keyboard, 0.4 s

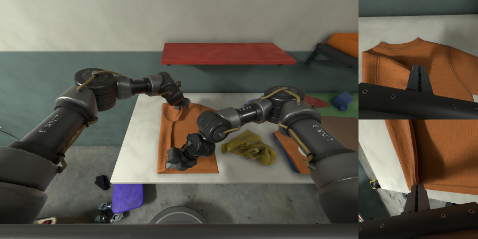R -41 550 215, -54 84 0, 84 54 1, 3. L 20 528 580, 21 79 57, 94 0 -35, 3. Base. Head 0 49. Camera 1392, 0 75 66, 100 0 0

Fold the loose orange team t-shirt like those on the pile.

R> d6 f12 s1 j2 z2 L> d16 f23 w1 k3 e3 j1
